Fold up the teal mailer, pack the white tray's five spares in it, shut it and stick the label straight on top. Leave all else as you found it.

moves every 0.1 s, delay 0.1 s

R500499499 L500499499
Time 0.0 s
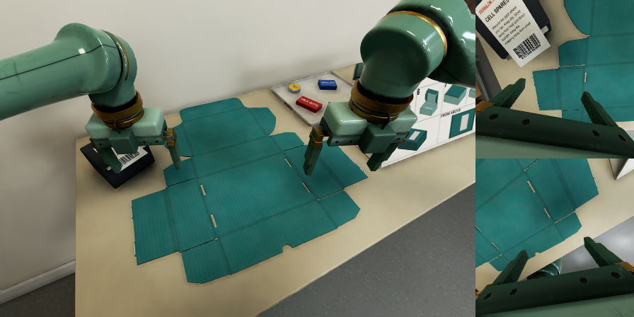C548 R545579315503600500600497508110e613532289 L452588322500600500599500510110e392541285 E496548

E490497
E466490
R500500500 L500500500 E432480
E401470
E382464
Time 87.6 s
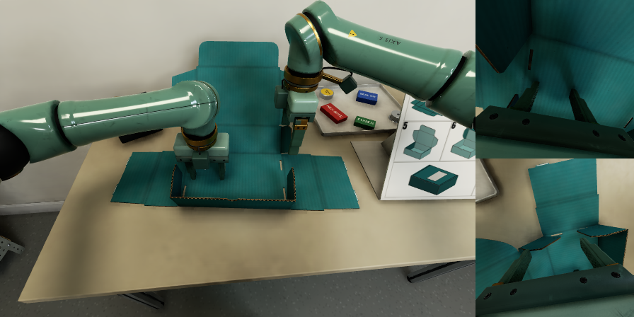C550 R529591345500599490500490401096e585542303 L479614331500600500600500501060e415554301 E500550

R499505492
R499504489496500500500
R499503486495500500500
R499504484495500500500
R499504483495500501500
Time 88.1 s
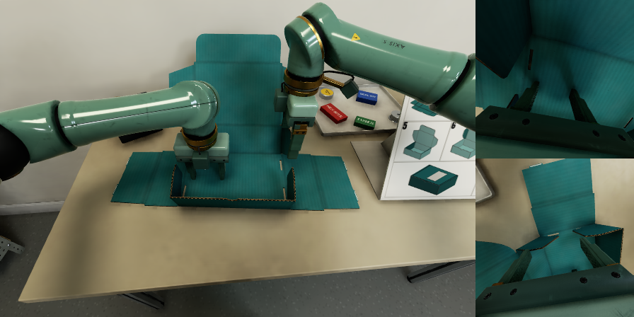C550 R529591341500600491498491400095e587542302 L479614331500600500600500501060e415554301 E500550

R499504483495500501500
R499505483495500500500
R499506484
R500506485
R500506487497500500500
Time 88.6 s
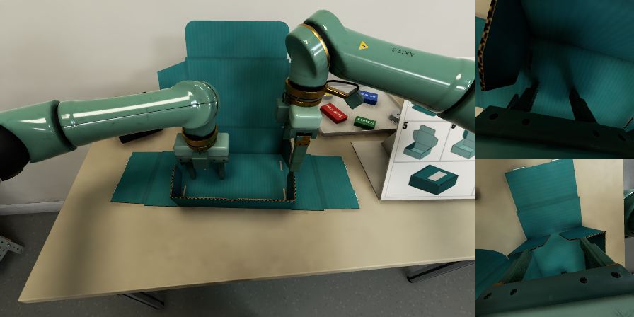C550 R528592332499599487498487401095e591543301 L479614331500600500600500501060e415554301 E500550

R499506488
R499506490
R500505491
R500504494
R499504496
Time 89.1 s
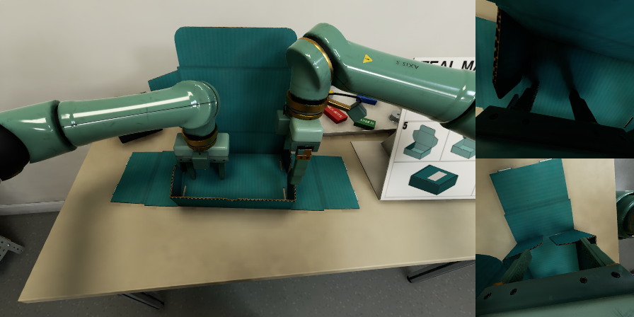C550 R528594326499599486498486401095e593546299 L479614331500600500600500501060e415554301 E500550

R499504498
hold
hold
hold
L499504500500499500472
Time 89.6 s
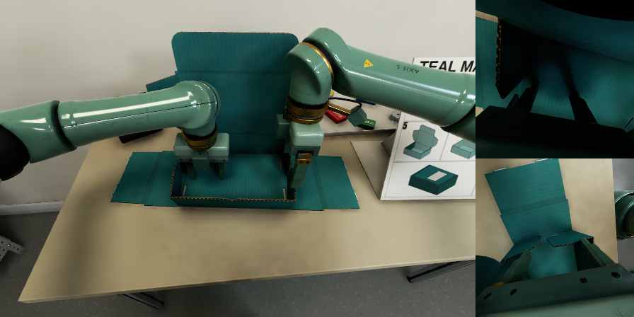C550 R528595325499599485498485401095e593546299 L479614331500600500600500501060e415554301 E500550

R500503501 L499496499
L499482499501500500500
L500470498
L501466497502501500500
L500467497502501500500
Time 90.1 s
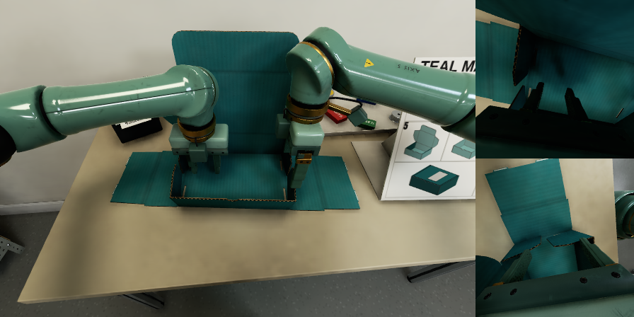C550 R528594325499599485498485401095e593546299 L479605330500600502600500501032e414549301 E500550

L495469496503501500500
L489472494505501500500
L481481491507500500500
L474491490509500500500
L472501490510500500500e468506483
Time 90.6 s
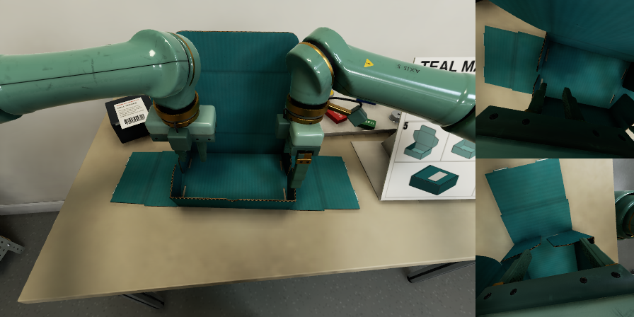C550 R528595325499599485498485401094e593546299 L473591327500599513600500500032e407538299 E500550

L475509492509500500500
L485520497505500500500
L495530502
R501503500 L500532505
L501528506501500500500
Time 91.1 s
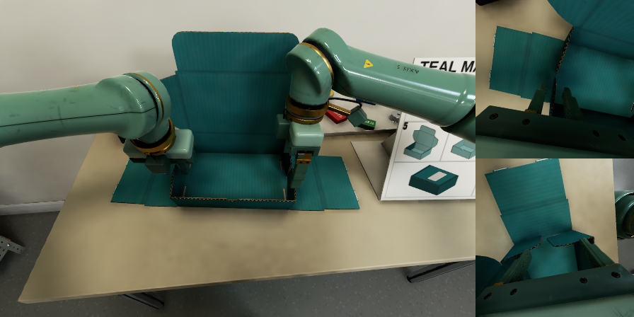C550 R528595325499599485498485401094e593546299 L464601325500597523600500500032e396545293 E500550

L501521504501500500500
R500503500 L500515502
L501508501
hold
L500500500
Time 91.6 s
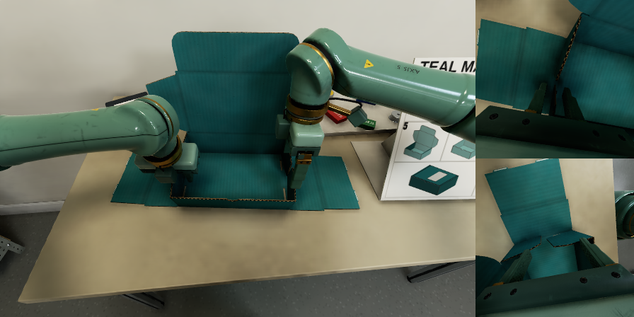C550 R528595325499599485498485401094e593546299 L465609327500597524600500500032e397552292 E500550

hold
L500500500500500500468
hold
L500499500
hold
hold
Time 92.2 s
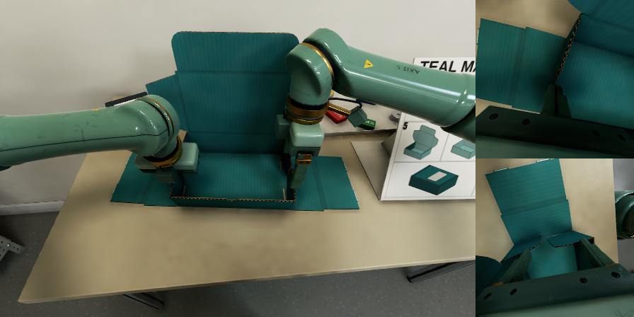C550 R528595325499599485498485401094e593546299 L465609327500597524600500501003e397552292 E500550

L500500499
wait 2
L499501500497501500500
L499502500495501500500
L500503500493500500500
L500504501491500500500
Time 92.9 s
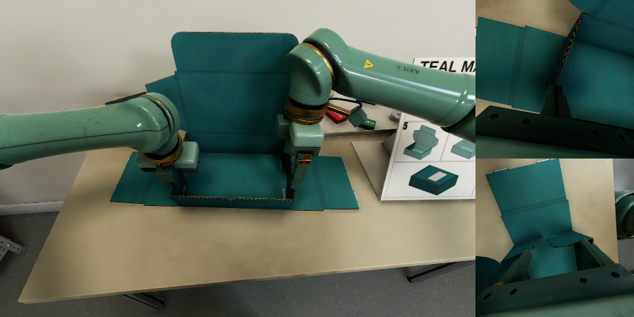C550 R528595325499599485498485401094e593546299 L465610327500598518600500501003e398552293 E500550

L500505501490501500500
L500505501490501500500
L500504501491500500500
L500504501493500500500
L501503500494500500500
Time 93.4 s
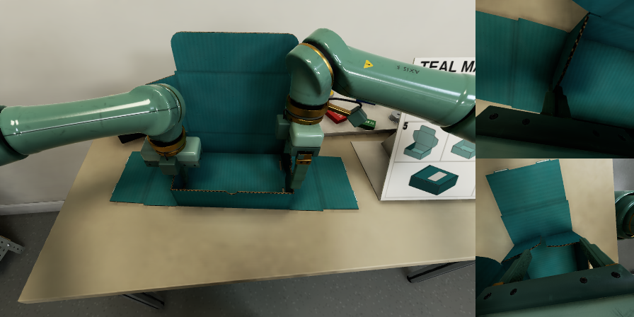C550 R528595325499599485498485401094e593546299 L465612328500600503600500500003e401552295 E500550

L501502499496500500500
hold
L500500500
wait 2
R500504500502500500500
R500505499505500500500
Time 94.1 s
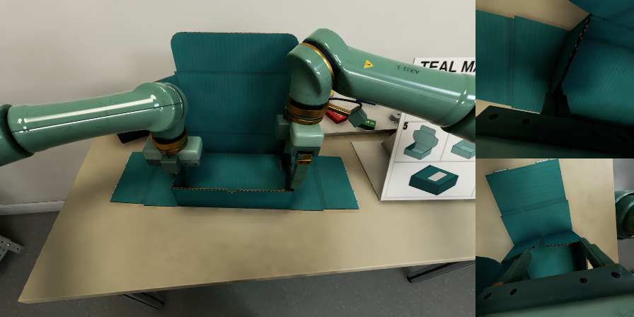C550 R528595325499599485498485401094e593546299 L465613327500600499600500500003e402552296 E500550

R500505499505499500500
R500504500504499500500
R500503500502500500500
R501504499501500500500
R501504499501500500500
